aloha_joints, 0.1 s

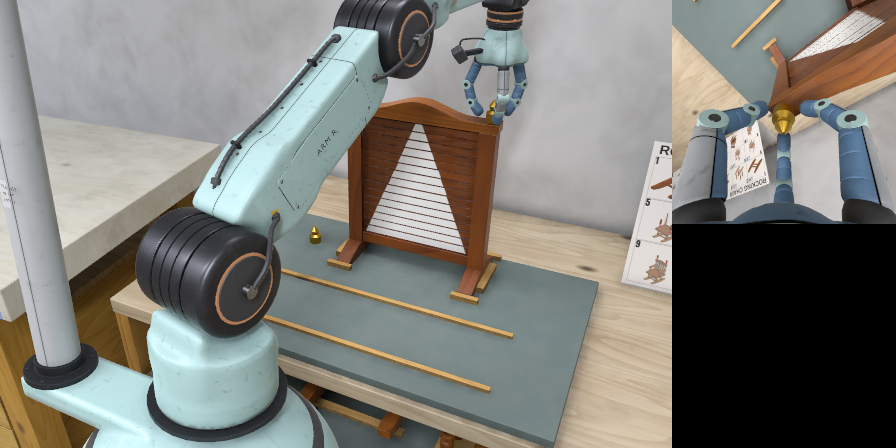R joints 13 48 35 1 92 -37, 636 -148 385, 0 0 -100, 92 40 0, 42, tips 0 -29 146, 25 15 147, -25 14 147. Torso joints 302. Base. Camera -459 -393 787, 77 40 -50, 45 -89 -3
[0.233, 0.841, 0.604, 0.026, 1.599, -0.641, 0.29, 0.000, -0.029, 0.146, 0.025, 0.015, 0.147, -0.025, 0.014, 0.147, 0.302, 0.000, 0.000, 0.000]

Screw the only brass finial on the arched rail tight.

[0.231, 0.833, 0.618, 0.024, 1.593, -1.111, 0.30, 0.000, -0.028, 0.146, 0.025, 0.015, 0.146, -0.025, 0.014, 0.147, 0.302, 0.000, 0.000, 0.000]
